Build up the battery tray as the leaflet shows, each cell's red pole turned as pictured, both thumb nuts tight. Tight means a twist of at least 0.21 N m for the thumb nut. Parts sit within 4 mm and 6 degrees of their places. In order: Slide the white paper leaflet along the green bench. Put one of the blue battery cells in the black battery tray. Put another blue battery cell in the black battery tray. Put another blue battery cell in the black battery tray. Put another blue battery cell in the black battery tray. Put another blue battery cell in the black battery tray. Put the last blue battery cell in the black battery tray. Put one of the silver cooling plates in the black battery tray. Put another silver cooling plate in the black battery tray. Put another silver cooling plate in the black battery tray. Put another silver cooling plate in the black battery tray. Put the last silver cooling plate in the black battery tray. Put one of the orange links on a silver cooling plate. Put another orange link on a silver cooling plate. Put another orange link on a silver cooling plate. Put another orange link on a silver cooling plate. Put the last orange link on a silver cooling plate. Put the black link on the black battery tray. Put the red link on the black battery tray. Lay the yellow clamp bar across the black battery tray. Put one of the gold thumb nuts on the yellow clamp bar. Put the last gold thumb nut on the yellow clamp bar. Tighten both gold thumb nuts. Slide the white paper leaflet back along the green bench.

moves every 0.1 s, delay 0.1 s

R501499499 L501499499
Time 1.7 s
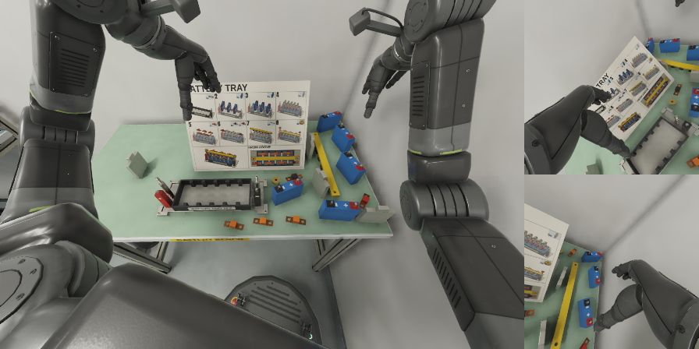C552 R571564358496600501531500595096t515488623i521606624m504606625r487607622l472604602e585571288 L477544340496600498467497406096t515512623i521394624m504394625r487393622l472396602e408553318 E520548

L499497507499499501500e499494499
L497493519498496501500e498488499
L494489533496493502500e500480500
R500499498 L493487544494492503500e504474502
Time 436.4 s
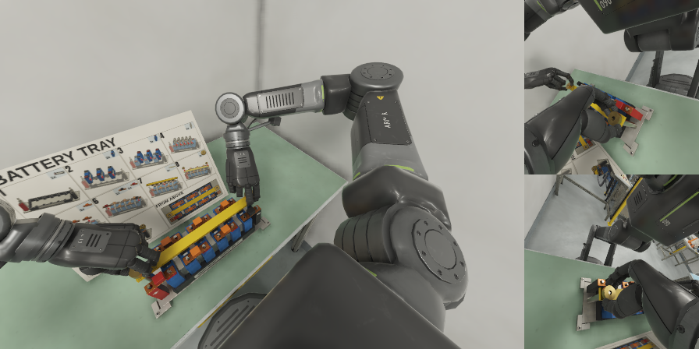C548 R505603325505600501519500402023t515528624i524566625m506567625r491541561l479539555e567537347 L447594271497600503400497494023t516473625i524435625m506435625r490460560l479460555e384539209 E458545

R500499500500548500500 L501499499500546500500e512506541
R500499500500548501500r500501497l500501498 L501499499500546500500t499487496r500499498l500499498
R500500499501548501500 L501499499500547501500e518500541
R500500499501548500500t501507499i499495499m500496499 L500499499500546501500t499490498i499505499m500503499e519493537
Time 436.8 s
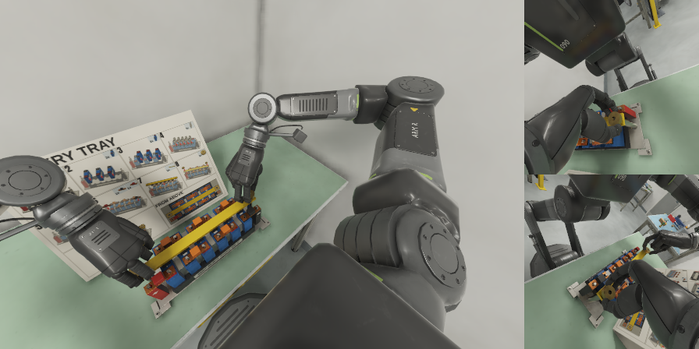C548 R505603323504600497451500413023t515528624i524566625m506567625r490541558l478540553e585540340 L445594272500600505418497557023t516473625i524435625m506436625r491459558l479460552e389543225 E458545

R499499499500547500500t500502500i500498500m500499500r500500501 L500499499500546501500t500497500i500501500m500501500r500501500e521490535
R499499499500541501500t500499500i500501500m500501500r500499501l500499501 L500499499500540501500t500501500i500499500m500499500r500501501l500501501
R500499499500510501500t500499500i500502500m500502500r500499501 L499500499500510501500t500501500i500499500m500498500
R500500499500474500500t500498500i500502500m500503500 L499500499500475501500t499501500i500498500m500497500e490499484
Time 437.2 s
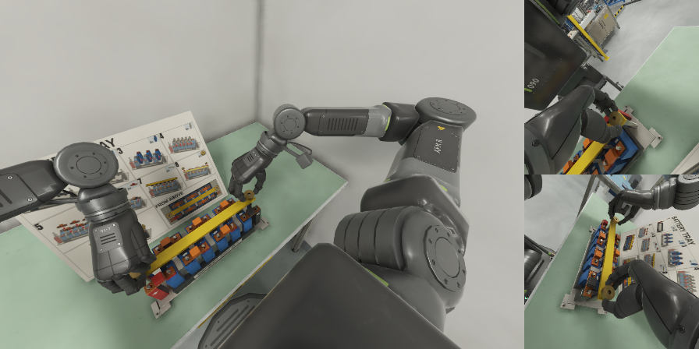C548 R504603321502600496410500455025t515527624i524567626m507567625r490541558l478540553e599546331 L444595274502600504463497593025t516475625i524434626m506435625r491460558l479460552e395541239 E458545

R498500499500456499500t500497500i500502500m500503500 L497500499500458500500t500502500i500498500m500497500
R498499498500452500500t500494500i500505500m500505500r500500501l501500501 L498499499500454500500t500505500i500494500m500494500r500500501l500500501e482498466
R499498498500451500500t500492500i500509500m500508500r500500503l501500502e457485522 L500499499500453500500t500509499i500490499m500490500r500500503l500500502
R500498499500452500500t500493500i500507500r500499504 L501499499500454500500r500501503
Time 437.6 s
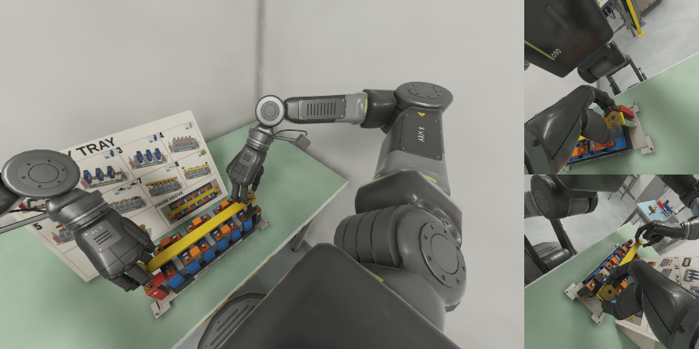C548 R505603323504600498452500412034t515523624i524572626m507572625r490540559l479539554e589542338 L445594272499600504418497557034t516478625i524430626m506430625r491460559l478460553e391541229 E458545

R500499499500452500500l500500504e455487517 L500499498500453500500t499504500r500500502l500500503e487493459
R501500498500452500500t500505500i500494500m500496500r500500505l500500505 L500500498500453500500t499494500i499504500m501503500r499499505l501501505
R500499498500452499500e455489511 L500499499501454500500i499504500
R500499498501452499500i499493500m500495500 L500499499501454500500t500493500i500504501m501504501
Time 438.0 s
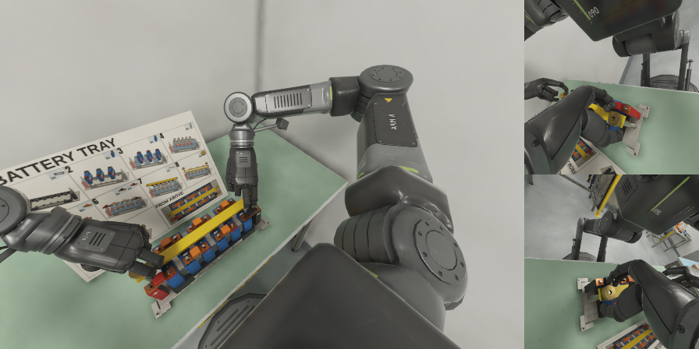C548 R505604325504600501520500402040t515520624i524574626m507575625r490539564l479539559e571537345 L447595271496600502400496493041t515481625i524425625m506425625r490460564l479461558e385539214 E458545

R500499499501453500500t500504500i499493499m500495500 L500498498501455500500t500495500i500504500m500505500e500477468
R501500499500456500500t500504500i500493499m500495500e467495503 L500498498501457500500t500496500i500504500m500505500e506466477
R501499499500471500500i500494500m500495500 L501498499501472499500t500496500i500505500m500506500
Rt500504500i500501500m500495500 Lt500496500i500504500m500505500
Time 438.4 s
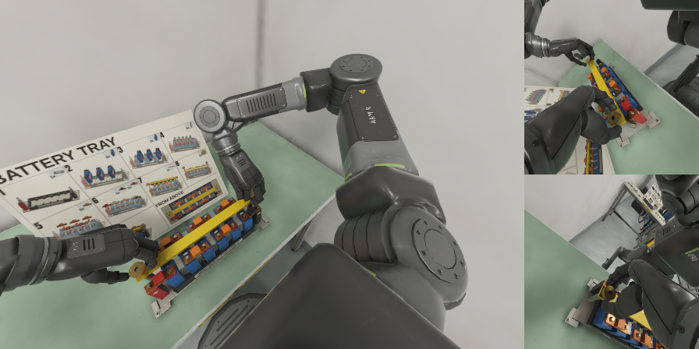C548 R504603326503600503575500434027t515525624i524567625m506569625r490540566l479539560e556534348 L449594272495600500423497436029t515475625i524430625m506431625r490460566l479461560e385529201 E458545

R500499500500498500500t500499500i500501500m500495500 L501500500500498500500t501500500i500504500m500505500
Rm500495500 Lt501500500i500505500m500501500
Rt500504499i500496499m500498499 Li500505500
R500500500501503500500t501509498i499494499m500496498r500501498l500500498 L500499499500502500500t500498499i500500499m500501499
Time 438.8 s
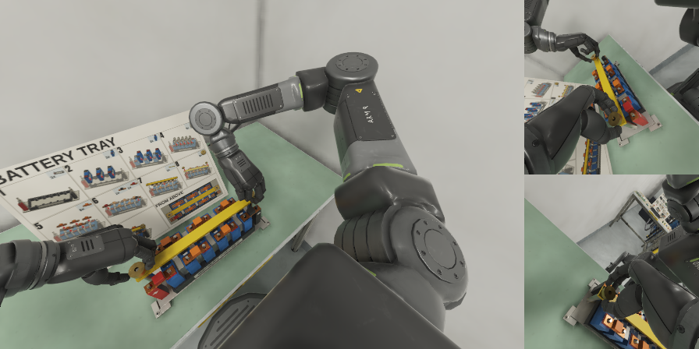C548 R504603326503600503578500438026t515525624i524567626m507566626r490540566l479539560e553533348 L449594272496600500426497433026t515476625i524435626m507434626r490460566l479461560e386526200 E458545

R500500500501518500500t501512497i499493498m500495497r500500497l501500497 L500500499500517500500t501493498i500501499m500504498e495520505
R500499500500536500500t501508498i499495499m500496498 L500500499500534500500t501489498i499503499m500506498r500500497l500500498
R500499500500546500500m499495498r500500497l501501497e535506496 L500500499500544500500t500491498l501500497
R500499500500548500500t501508498i499495499r500500497 L501499499500546500500t499491498i499506499r500500497
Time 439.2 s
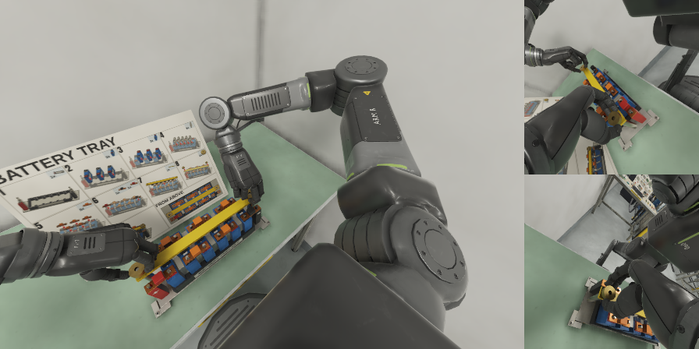C548 R505603326504600503553500415023t515528624i524566625m507566625r490540563l479539557e559535348 L448594272496600502409497459024t516473624i524434625m507435625r490460564l479461559e384533203 E458545

R501498500500548501500t501509498i499494498m499494498l500500498e543505490 L501499499500546500500t499490498m499506498r500500497l501499497
R500498500500548501500t501510498i499493498r500500497l500500498 L500499499500546500500i499506498
R500499500500549501500l500500498 L500499499500547500500t500488497r500500497l500500498e511506540
R500499499500549500500t501509498r500501497l500501498 L500499499500546500500r500499497l500500498
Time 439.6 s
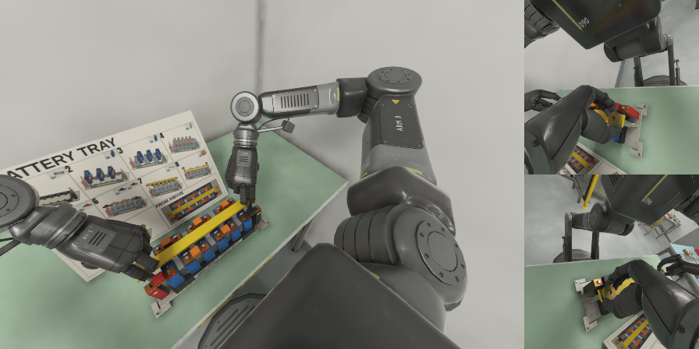C548 R505603324505600499487500401022t515528624i524566625m506566625r490540560l479540554e575537344 L446595272498600504403497524023t516473624i523435625m506436625r490460561l479460555e386540217 E458545

R500499499500549500500l500501498 L500499499500546500500t499488497l500500498e517501540
R499499499501548501500t501507498i499494498m500495498 L500499499500546501500t499491498i500505499m500504499r500500498
R499498499501548501500t500503500i500498500m500498500r500500501l500499500 L500499499500546501500t499497500i500502500m500502500r500501500l500500501e520498536
R500498499500544501500t499500500i500501500m500501500r500499501l500499501 L500499499500542501500t500501500i500499500m500499500r500501502
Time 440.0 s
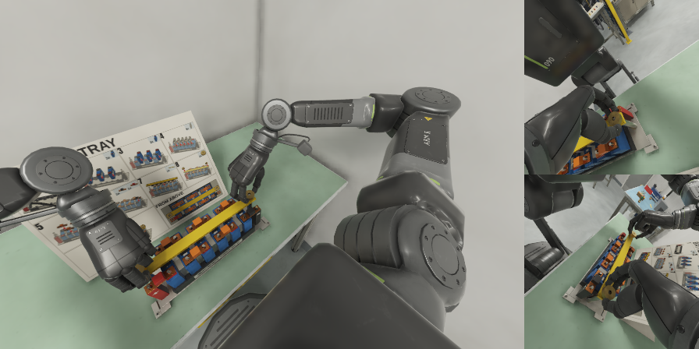C548 R505604322504600497426500433023t515528624i524566625m506565625r490541557l479541552e592543336 L444595273501600504439497579023t516473624i524435625m506436625r490459558l479460553e392542233 E458545

R500499499500513500500t500499500i500502500m500502500 L500499499500512501500t500501500
R499499499500477500500t500498500i500502500m500502500 L499500499500477500500t500501500i500498500m500497500r500500501e491498485
R498499499500457499500t500497500i500502500m500502500e470482520 L497500499500459500500t500502500i500497500m500497500
R498499499500452500500t500495500i500504500m500505500r500500501l501500501 L497500499500455500500t500504500i500495500m500493500
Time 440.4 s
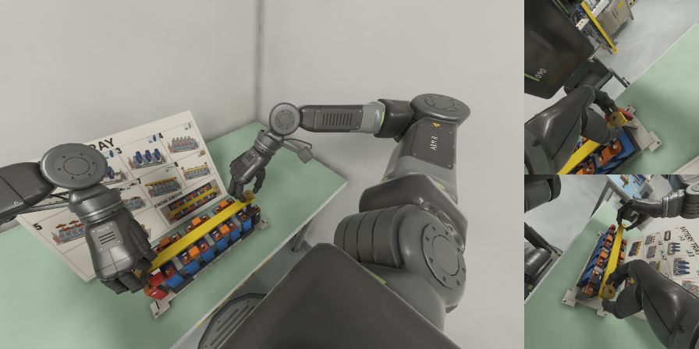C548 R504603322503600497424500435027t515526624i525569625m506568625r491540559l478540553e596545333 L444594273501600504441498580028t516476625i524433625m506434625r490460560l478460555e394542236 E458545

R499499499500452500500t500491500i499508500m500509500r500500502l501499504 L500500499500454500500t499508499i500491500m500490500r500500502l500500502e483499464
R500499499500451500500i499507500r499501505 L501499499501453500500r500499504l501501504
R501499499500452500500l500499504e456488517 L501499498501454500500i500495500m501495500r500500504
R500499498500452500500t500504500i500497500m501497500r500500505l500500504 L500499498500454500500t500495500i500503500m501503500r500500504l500500503
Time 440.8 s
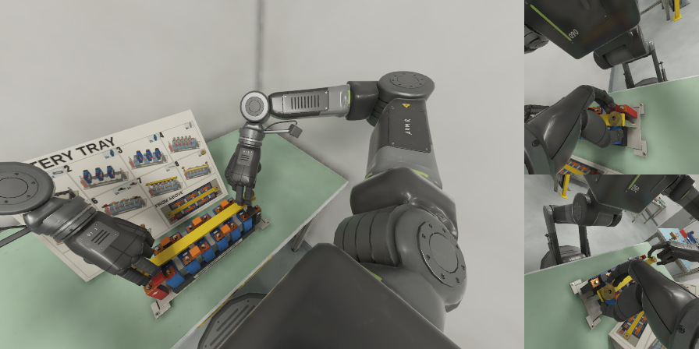C548 R505603324504600499484500401043t515518624i524576626m506577626r490540562l479539557e580539342 L446594272498600503404497527044t515483624i524424625m506424625r490460563l479461557e387541222 E458545

R500499498500452500500t500507500i500495500m501495500e456489511 L499499499500454500500i500505500m501505500e493487462
R500500499500452500500t500506500i500495500m500495500 L500499499501454500500m500505500
R500499500501452500500t500504500i500495500m500494500 L500498498501455500500t500496500i500505500m500505500
R500499499501455500500t500504500i500495500m500494500e465493503 L501499498501457500500t500496500i500505500m500505500e504470476
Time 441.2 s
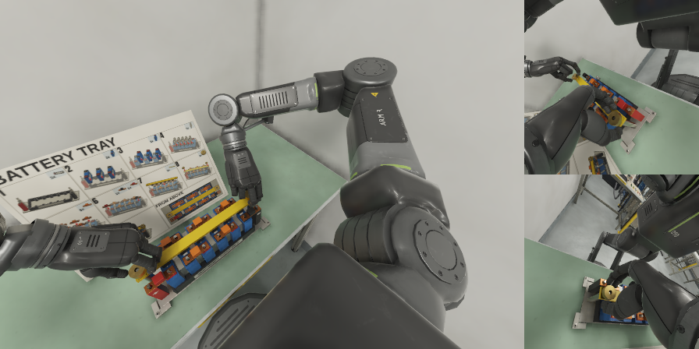C548 R505603326503600502551500414033t515524624i524572626m506572626r490540566l479539560e563535347 L448595272496600501408496462034t515478624i524428625m507429625r490460566l478461559e384536206 E458545

R500499499500470499500i500495500m500494500 L501499499501471500500i500505500m500505500
R501499499500488499500t500504500i500494500m500494500 Lt500497500i500505500m500505500
Rt500504500i500494500m500500499 L501499499500498500500t500496500i500505500m500505500
Rt500503499i500498499m500498499l500500499 Lt500501500i500503500m500500499
